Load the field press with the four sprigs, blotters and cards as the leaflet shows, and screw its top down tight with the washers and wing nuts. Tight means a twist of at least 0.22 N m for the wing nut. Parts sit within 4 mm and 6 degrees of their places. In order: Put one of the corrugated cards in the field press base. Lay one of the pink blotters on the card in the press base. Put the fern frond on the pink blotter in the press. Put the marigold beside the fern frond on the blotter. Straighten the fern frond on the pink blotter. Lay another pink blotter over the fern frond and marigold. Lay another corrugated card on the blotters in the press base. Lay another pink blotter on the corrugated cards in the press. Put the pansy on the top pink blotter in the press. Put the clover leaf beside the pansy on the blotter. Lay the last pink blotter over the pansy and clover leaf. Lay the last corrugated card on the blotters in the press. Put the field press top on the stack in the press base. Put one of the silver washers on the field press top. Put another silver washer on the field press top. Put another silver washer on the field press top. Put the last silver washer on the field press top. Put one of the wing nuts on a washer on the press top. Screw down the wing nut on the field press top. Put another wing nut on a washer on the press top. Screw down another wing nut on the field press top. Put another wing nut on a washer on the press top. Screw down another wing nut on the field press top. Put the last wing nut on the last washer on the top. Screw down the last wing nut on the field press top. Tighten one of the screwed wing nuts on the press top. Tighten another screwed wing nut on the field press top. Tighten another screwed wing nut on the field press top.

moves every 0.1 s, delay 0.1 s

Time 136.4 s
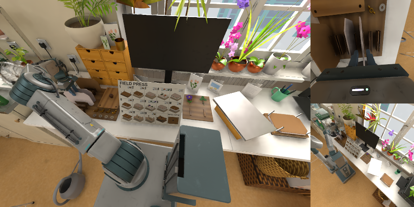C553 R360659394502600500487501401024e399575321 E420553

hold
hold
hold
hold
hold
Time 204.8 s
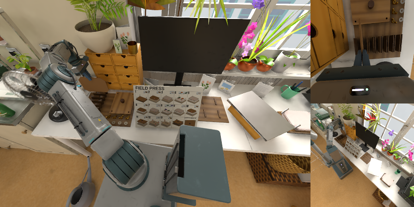C553 R387643412526597499493500400003e409577336 E420553

R506485443
R514486437e500449443
R521490437
R528493440
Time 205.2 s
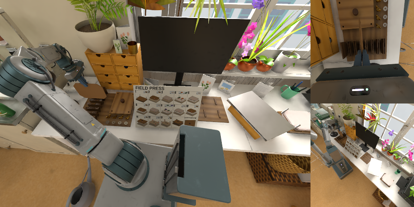C553 R391638389526597499494501400003e408557316 E420553

R535493442
R541492445
R546491450
R549490458e540468469
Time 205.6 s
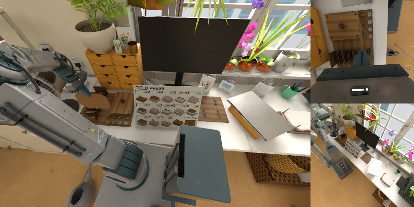C553 R408634364526597499494501400003e422535294 E420553

R549490465
R540492474
R528494484
R514497493
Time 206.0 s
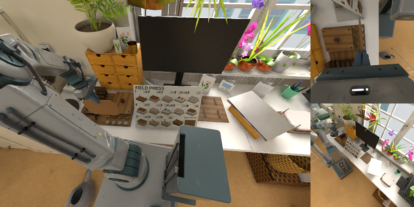C553 R424631353526597499494500400003e434527287 E420553

hold
R500499500
hold
hold
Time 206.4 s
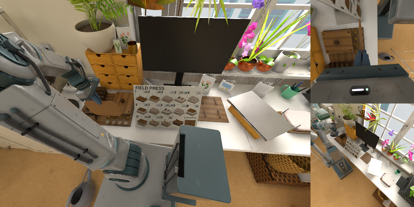C553 R426631351526596498493500400003e438525286 E420553

B496500500
B490500500
B482500500
B475500501
